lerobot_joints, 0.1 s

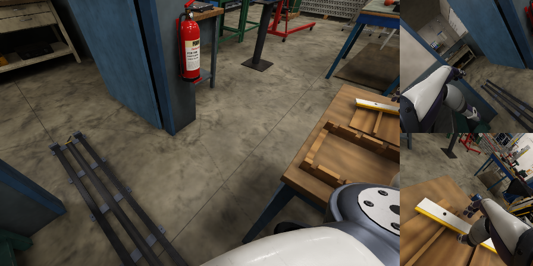R joints 69 102 -75 41 102 -52 -8, 242 -926 53, 1 -1 -100, 59 -81 1, 52, tips 15 13 125, 24 80 125, 6 80 126, -10 40 66, -21 39 59. L joints 103 98 -64 129 80 -69 35, 441 395 264, 42 0 -91, -91 0 -42, 96, tips 15 12 123, 21 -106 124, 4 -106 125, -13 -107 122, -28 -104 102. Torso joints 573. Base. Camera 121 -37 435, 61 -31 -72, -45 -89 0
{"right_j1.pos": 68.9, "right_j2.pos": 101.9, "right_j3.pos": -74.8, "right_j4.pos": 41.3, "right_j5.pos": 102.0, "right_j6.pos": -52.3, "right_j7.pos": -8.1, "right_grip.pos": 54, "right_thumb_x.pos": 15.1, "right_thumb_y.pos": 13.4, "right_thumb_z.pos": 124.8, "right_index_x.pos": 24.0, "right_index_y.pos": 79.9, "right_index_z.pos": 125.4, "right_middle_x.pos": 6.3, "right_middle_y.pos": 80.2, "right_middle_z.pos": 125.6, "right_ring_x.pos": -9.7, "right_ring_y.pos": 40.0, "right_ring_z.pos": 65.7, "right_little_x.pos": -21.1, "right_little_y.pos": 38.6, "right_little_z.pos": 59.5, "left_j1.pos": 103.4, "left_j2.pos": 97.7, "left_j3.pos": -63.8, "left_j4.pos": 129.3, "left_j5.pos": 80.3, "left_j6.pos": -69.1, "left_j7.pos": 34.8, "left_grip.pos": 100, "left_thumb_x.pos": 15.0, "left_thumb_y.pos": 12.0, "left_thumb_z.pos": 123.1, "left_index_x.pos": 21.1, "left_index_y.pos": -105.7, "left_index_z.pos": 124.2, "left_middle_x.pos": 4.0, "left_middle_y.pos": -106.2, "left_middle_z.pos": 125.3, "left_ring_x.pos": -12.6, "left_ring_y.pos": -106.9, "left_ring_z.pos": 121.5, "left_little_x.pos": -28.2, "left_little_y.pos": -104.4, "left_little_z.pos": 102.2, "t1.pos": 573.1, "forward.pos": 0.0, "left.pos": 0.0, "turn_left.pos": 0.0}

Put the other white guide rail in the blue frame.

{"right_j1.pos": 70.8, "right_j2.pos": 99.2, "right_j3.pos": -74.6, "right_j4.pos": 31.5, "right_j5.pos": 104.8, "right_j6.pos": -54.3, "right_j7.pos": -16.8, "right_grip.pos": 54, "right_thumb_x.pos": 15.2, "right_thumb_y.pos": 13.1, "right_thumb_z.pos": 124.8, "right_index_x.pos": 23.9, "right_index_y.pos": 79.7, "right_index_z.pos": 125.4, "right_middle_x.pos": 6.3, "right_middle_y.pos": 80.4, "right_middle_z.pos": 125.6, "right_ring_x.pos": -9.7, "right_ring_y.pos": 40.4, "right_ring_z.pos": 65.2, "right_little_x.pos": -21.3, "right_little_y.pos": 39.0, "right_little_z.pos": 59.1, "left_j1.pos": 103.3, "left_j2.pos": 97.6, "left_j3.pos": -63.8, "left_j4.pos": 129.2, "left_j5.pos": 80.2, "left_j6.pos": -69.2, "left_j7.pos": 34.8, "left_grip.pos": 100, "left_thumb_x.pos": 15.0, "left_thumb_y.pos": 12.0, "left_thumb_z.pos": 123.1, "left_index_x.pos": 21.1, "left_index_y.pos": -105.6, "left_index_z.pos": 124.2, "left_middle_x.pos": 4.0, "left_middle_y.pos": -106.2, "left_middle_z.pos": 125.3, "left_ring_x.pos": -12.6, "left_ring_y.pos": -106.9, "left_ring_z.pos": 121.5, "left_little_x.pos": -28.2, "left_little_y.pos": -104.4, "left_little_z.pos": 102.2, "t1.pos": 573.1, "forward.pos": -0.1, "left.pos": 0.0, "turn_left.pos": 0.0}
